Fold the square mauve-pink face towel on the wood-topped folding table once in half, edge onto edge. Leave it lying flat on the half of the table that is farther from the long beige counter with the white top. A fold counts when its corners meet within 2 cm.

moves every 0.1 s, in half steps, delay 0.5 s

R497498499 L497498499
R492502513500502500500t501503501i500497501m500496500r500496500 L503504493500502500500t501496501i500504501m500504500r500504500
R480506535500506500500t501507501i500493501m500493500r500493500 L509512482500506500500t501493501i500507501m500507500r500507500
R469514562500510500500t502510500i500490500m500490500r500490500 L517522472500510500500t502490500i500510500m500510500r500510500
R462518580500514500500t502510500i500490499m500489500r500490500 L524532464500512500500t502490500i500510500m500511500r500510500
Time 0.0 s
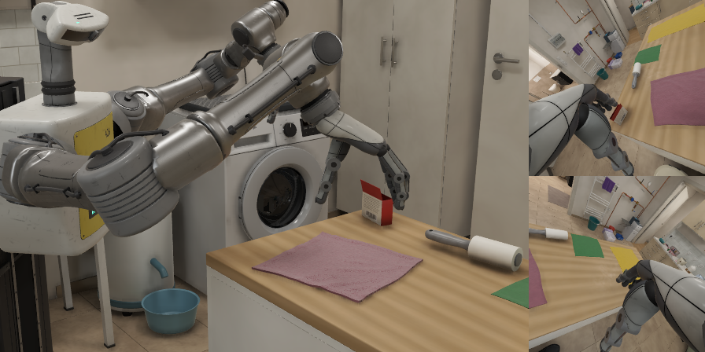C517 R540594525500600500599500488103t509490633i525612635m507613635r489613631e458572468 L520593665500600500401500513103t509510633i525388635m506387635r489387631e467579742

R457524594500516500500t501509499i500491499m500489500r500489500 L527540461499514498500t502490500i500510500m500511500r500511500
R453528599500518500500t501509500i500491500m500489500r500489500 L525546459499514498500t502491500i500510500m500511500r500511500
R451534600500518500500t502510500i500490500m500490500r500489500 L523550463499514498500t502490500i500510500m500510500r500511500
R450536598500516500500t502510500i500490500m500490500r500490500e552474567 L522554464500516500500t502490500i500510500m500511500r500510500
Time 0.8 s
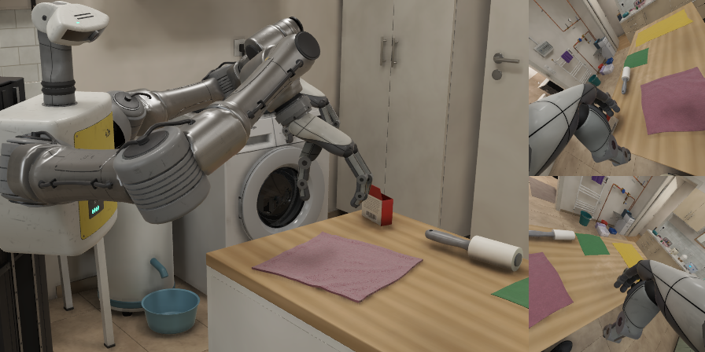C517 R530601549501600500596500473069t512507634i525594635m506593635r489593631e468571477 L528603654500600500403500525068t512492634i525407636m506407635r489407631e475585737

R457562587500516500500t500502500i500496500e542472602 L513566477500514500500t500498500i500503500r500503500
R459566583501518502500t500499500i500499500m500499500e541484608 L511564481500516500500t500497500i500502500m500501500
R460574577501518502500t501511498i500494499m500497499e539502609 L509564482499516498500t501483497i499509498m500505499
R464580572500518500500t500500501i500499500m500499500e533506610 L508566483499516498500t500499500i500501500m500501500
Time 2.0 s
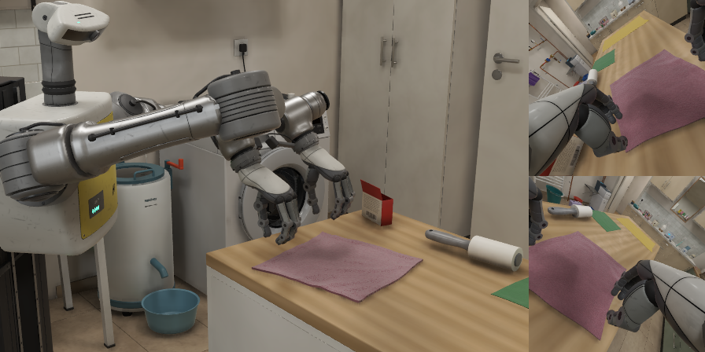C517 R508640599500600499580499441023t516533632i524571634m506574635r489577631e493559533 L537642641500600500416500554033t515474634i525424635m506425635r489424631e479610731

hold
L499498498
hold
R498496497 L498496497
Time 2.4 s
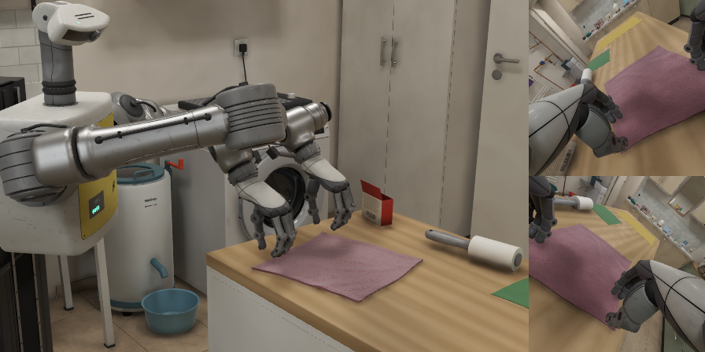C517 R506647602500600500578500437034t514525634i525576635m506576635r489577631e495565540 L537647640500600500418500557034t514475634i525424635m506424635r489424631e479613731

hold
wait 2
R496514498 L494514499
R494530499 L494528499
R494536499 L494536499
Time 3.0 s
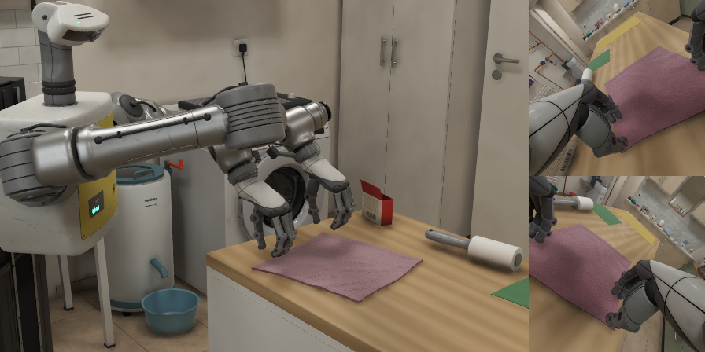C517 R506646602500600500578500438034t514525634i525576635m506576635r489577631e495565540 L537647640500600500418500557034t514475634i525424635m506424635r489424631e479613731

R496532498 L497532499
R496526498 L496526498
R496520498 L496520498
R497512499 L496512498
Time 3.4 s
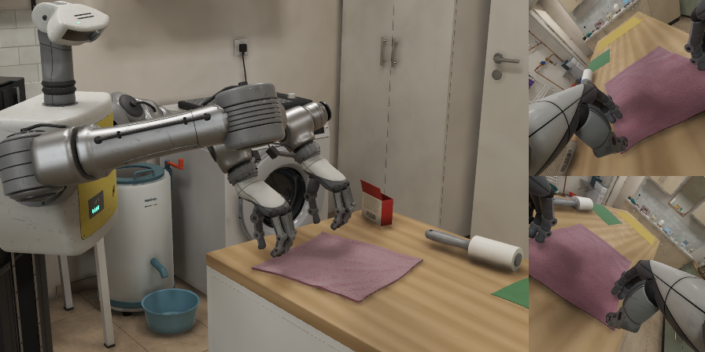C517 R506647602500600500578500438034t514525634i525576635m506576635r489577631e495565540 L537647640500600500418500557034t514475634i525424635m506424635r489424631e479613731

Lt500497500i500501500m500501500r500503500
Lt501490498i500505499m500503499r500505500
R499506498i500500501m500500501 Lt501484496i500508498m500505499
Lt501486497i500508499r500503500
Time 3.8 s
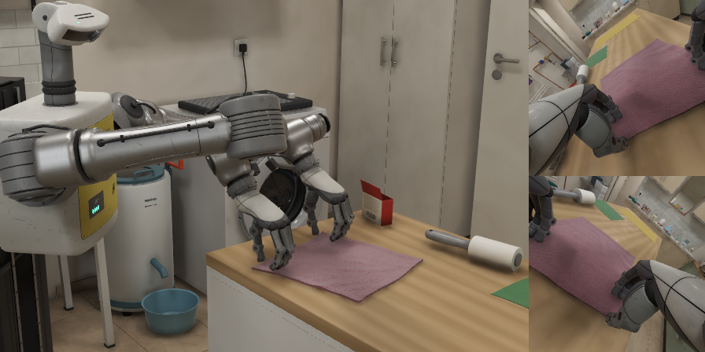C517 R506654602500600500578500438034t514525634i525576635m506576635r489577631e496570541 L537654640500600500418500557034t514475634i525424635m506424635r489424631e477616731

Lt499495499i500504500r500502500
Lt498502502i500501501m500501501r500503500
Rm500502502 Lt498506502i500500501r500503500
Lt498505502i500499501r500503500
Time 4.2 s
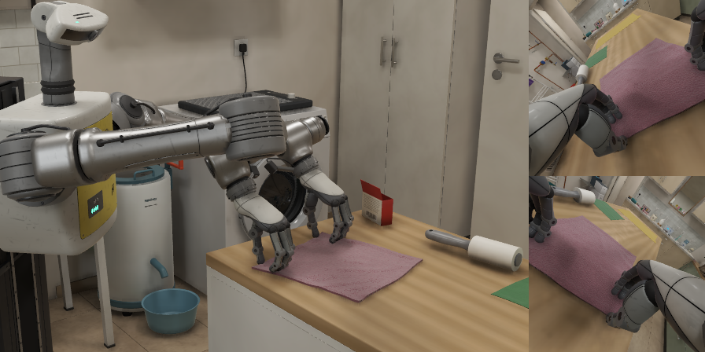C517 R506655602501600500578499438034t514525634i525576635m506576634r489577631e496570541 L537655640501600499418501557030t515471633i524425635m506425634r489426631e477617731

Lm500501501r500503500
Lt499503501
Rt500501500i501501500 Lr500502500
hold
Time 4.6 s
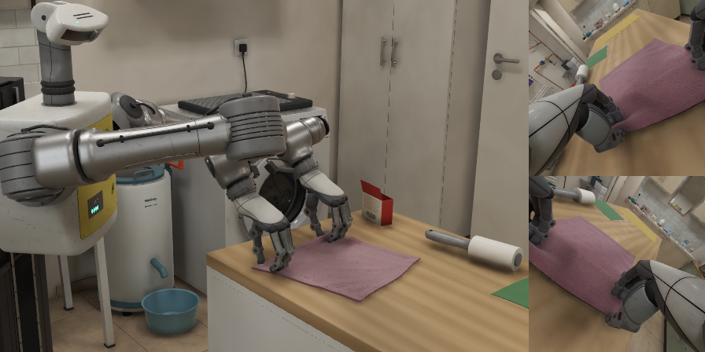C517 R506655602501600499578499438034t514525634i525575636m506575635r489577631e496570541 L537655640500600499418501557014t517461631i524431634m506429634r489430631e477617731

Rt501503500i500497500m500498500r500497500 Lt500495499i500503500m500502500
R501506497t501505500i500495500m500495500r500495500 L501504497t502481494i499510498m500506499
R502504496t501505500i500495500r500495500 L502502496t503468487i498518494m500510497r500501500
R501504494t501505500i500494500m500495500r500495500 L502502496t504468484i498520492m500511496r500502500
R501504494t501504500i500495500m500496500r500495500 L503502498t502474486m500510496r500503500
